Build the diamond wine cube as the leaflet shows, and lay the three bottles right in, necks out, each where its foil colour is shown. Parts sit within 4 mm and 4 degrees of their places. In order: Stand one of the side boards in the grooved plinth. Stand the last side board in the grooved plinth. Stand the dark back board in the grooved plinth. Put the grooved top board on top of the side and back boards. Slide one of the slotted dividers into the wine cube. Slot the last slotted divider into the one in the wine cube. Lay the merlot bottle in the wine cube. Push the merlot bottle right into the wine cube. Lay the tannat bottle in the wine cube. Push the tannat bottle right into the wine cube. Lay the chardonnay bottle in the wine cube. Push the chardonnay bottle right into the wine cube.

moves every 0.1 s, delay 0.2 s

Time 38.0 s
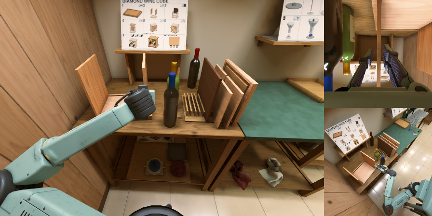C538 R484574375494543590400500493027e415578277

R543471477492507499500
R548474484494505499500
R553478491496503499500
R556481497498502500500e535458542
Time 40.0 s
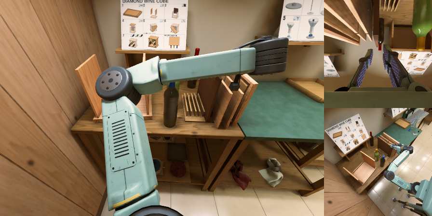C538 R565545381505542590400502504027e474540327

R500529503503501500500
R500542506506500500500e494519506
R501549507508500500497e495523508
R501554509507500500500e497524508
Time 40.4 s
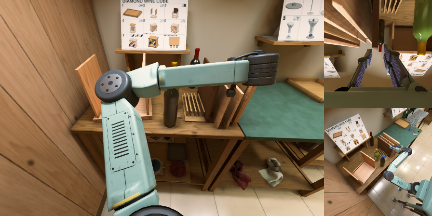C538 R565553382506539592400502505031e473542328

R501553511506500499500e500525508
R502553513507500499500e502527509
R502550515509500500500e506517507
R502535515512500500500e509502504
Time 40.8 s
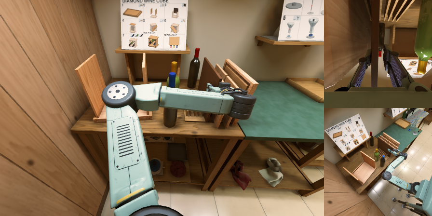C538 R566575387505529596400502505028e472552331

R501521514514500499500e517483500
R501510513514500499500e529456494
R500501513512500500500e539444488
R500495512509500500500e533456488
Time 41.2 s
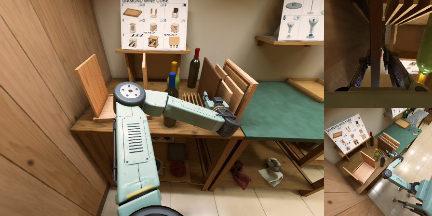C538 R566589393505511599400502505028e477554333

R499496511e517480493
R499499508e505494497
Re501498499
hold
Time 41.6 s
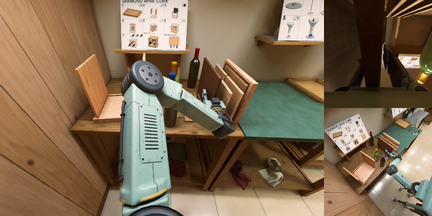C538 R566588398506499600400502506028e489537329

hold
hold
R500500501500500500472
hold
hold
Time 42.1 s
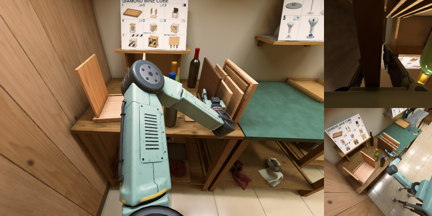C538 R566588398505500600400502505028e490536329

hold
hold
hold
hold
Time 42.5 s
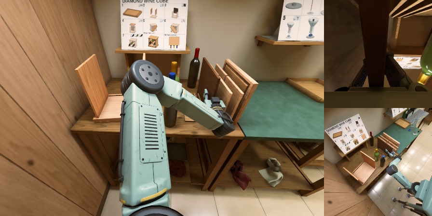C538 R566588399506500600400502506012e489536329

hold
R499497500e498501500
R500491500e493503500
R500480500e487503499
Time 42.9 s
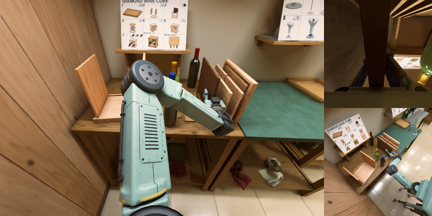C538 R566588399506500600400502506012e489536329

R500469499e483504499
R499467500e483507500
R499475500e487510502
R500485500e493509502
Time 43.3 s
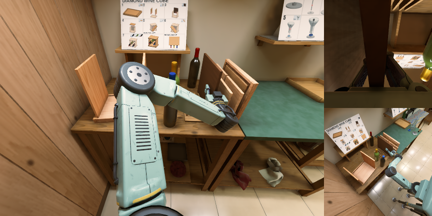C538 R567579398506502600400502506012e484537328

R501493500
hold
hold
hold
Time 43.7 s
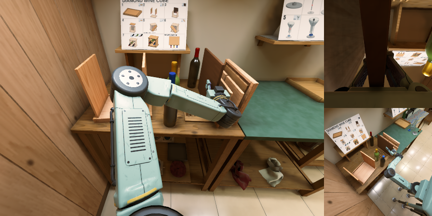C538 R566574399505501600400502505012e479540329

R494489492500501496500e487501497
R486478484498503492500e470506493
R478467478498504489500e458505487
R474462475500504488500e453512485
R472458475502504489500e454510480
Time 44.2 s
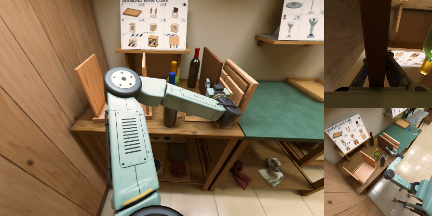C538 R564570395508503600401507507012e473541327

R470457478502504490500
R469455481503503490500
R469455484503502490500
R468455487502500490500
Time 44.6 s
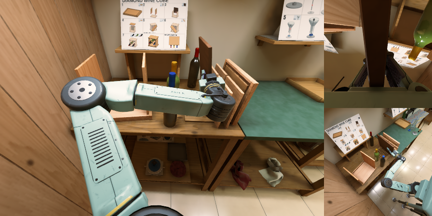C538 R552553385515504599404524514012e453543318

R465454490499499489500
R464455493496498487500
R462458495494497485500e480508482
R463465497493497485500
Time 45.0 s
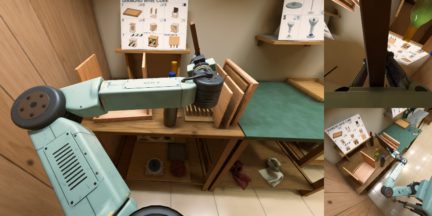C538 R538535379517503599409538514012e439543305

R462470499491497485500
R463477499491498485500
R463484498491498485500
R462490497491499485500
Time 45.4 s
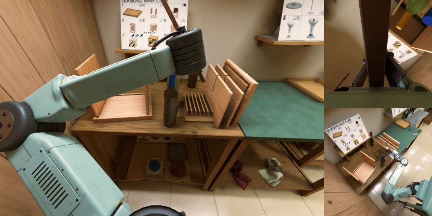C538 R522520377515514598419558504012e432546298

R461492493491499485500e484513481
R459490484491498487500
R459485474491497490500
R465482466493496496500
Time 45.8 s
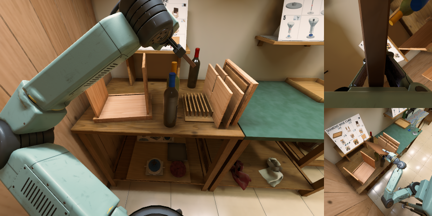C538 R506515376519527595434574492012e425551291

R469480460495495500500
R473479457497495503500
R473480455498494504500
R470484457498494505500e495492473
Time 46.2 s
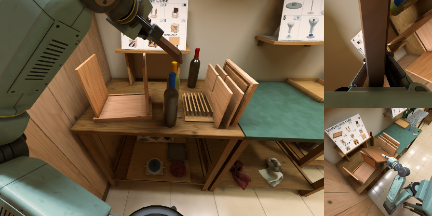C538 R490508362517538591441578479012e421549280

R467490461498496505500
R465505469496498504500
R465522478493500503500e488519471
R473537490489501502500e490518473
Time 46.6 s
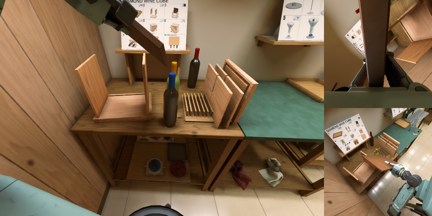C538 R477502343508544590438572470012e418545268

R481547498486500500500e492518481
R490550502484499499500e495512486
R496546502483498498500e499500484
R501540500482497498500e502489483
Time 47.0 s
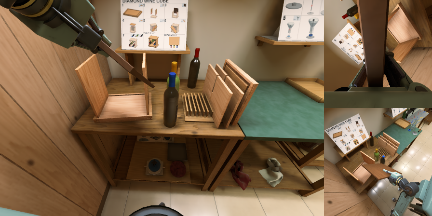C538 R465517338507558581436565459012e414553258

R503535498482496498500e503487491
R505531496483496498500e504486496
R506529494483496498500e507480492
R508525491482497499500e508478495
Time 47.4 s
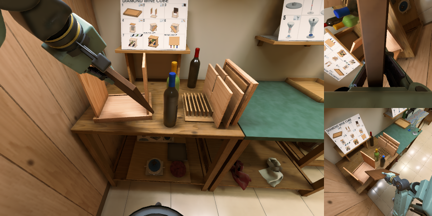C538 R464535338507578562440553440012e415550253

R510521489482497500500
R510520487482497501500
R511520485482497501500
R512518484482498502500e506490515
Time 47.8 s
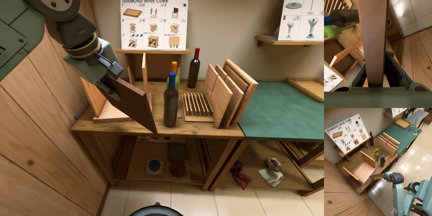C538 R467547335506592539444535425012e418542252

R511515484483499502500e505493518
R510512485485499502500
R507509489489499502500
R504504493494499501500
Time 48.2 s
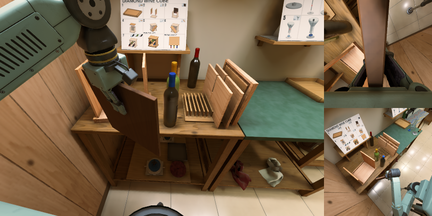C538 R472556328502599512446511416012e421537259

R502500498498500500500
hold
hold
Re498505505
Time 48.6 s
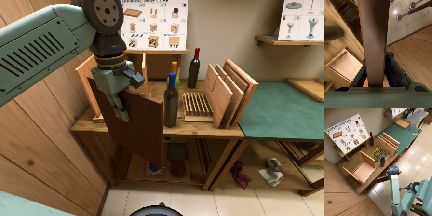C538 R474559325501600501447501415012e422535261

Re495514513
Re495518517
hold
hold
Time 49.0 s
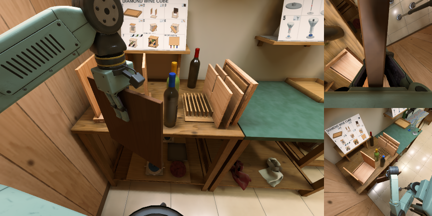C538 R474559325501600501447501415012e421538264

hold
B502499501
B511497507
B524493517
B538490527
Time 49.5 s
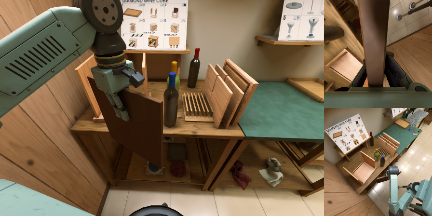C538 R474558325501600501447501415012e420541267

B550487534
B557486538
B558485540
B556486539
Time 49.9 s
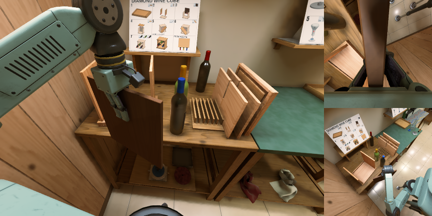C538 R474558325501600501447501415012e420541267

B549487534
B539490527
B527493519
B513496510
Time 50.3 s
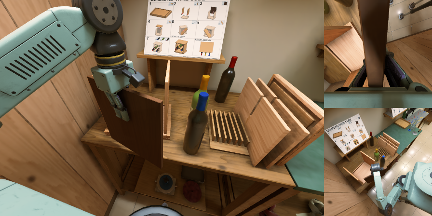C538 R474559325501600501447501415012e420541266

hold
hold
hold
hold
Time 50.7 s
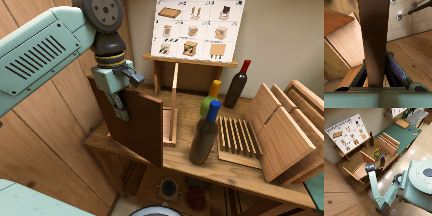C538 R474559325501600501447501415012e420541266

hold
hold
R503498510500499500500e505490501
R505498522e511480504
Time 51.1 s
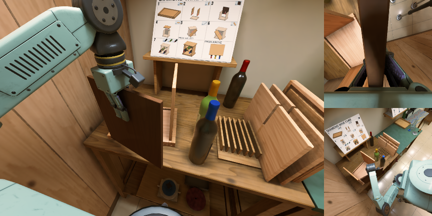C538 R474558325501600501447501415012e420541266

R507498534501499500500e513482516
R507498543501499500500e514488528
R506499548501499500500
R506500550e516500541
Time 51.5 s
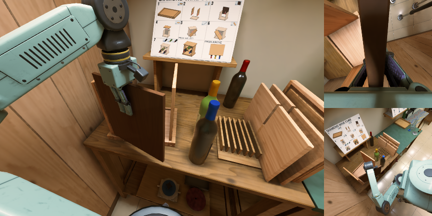C538 R476558334501600501448501414012e424535270

R507499548501499501500e517503541
R507499548501498500500e520501538
R507499547501495500500e523498534
R506499545501492500500e523497530
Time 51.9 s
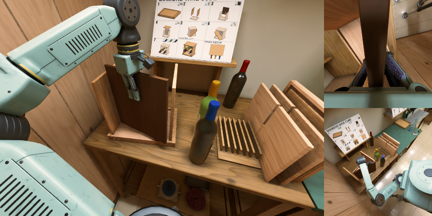C538 R479559354501600501449501414012e431534286

R505499538501489501500e522496525
R505498534501486500500e521497522
R505499531502484500500e519498518
R504500530504484500500e516498515
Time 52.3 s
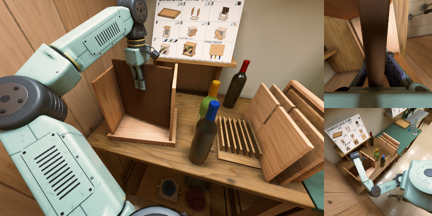C538 R481559373501600500459500409012e441533300

R504501530508487498500e509501509
R504502527511490497500e501503503
R503503521511494498500e496504499
R503503516509496498500e496503499
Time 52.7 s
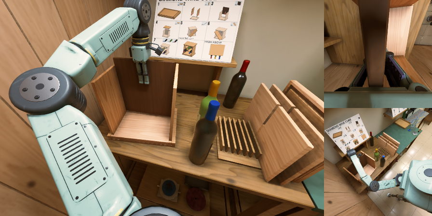C538 R483559386501600506480506402012e447533307

R501503509e497503499
R501503503e498502499
R500503500
R500504499501500499500
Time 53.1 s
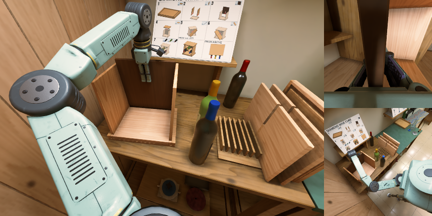C538 R484561394502598518487518402012e446534307

R500502497
R500500496
R500500495
R500500495
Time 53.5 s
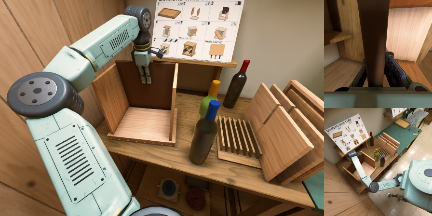C538 R484563393502598519487519403012e445535306

R500500496498500500500
hold
R501500504496501501500
R502501511493501501500
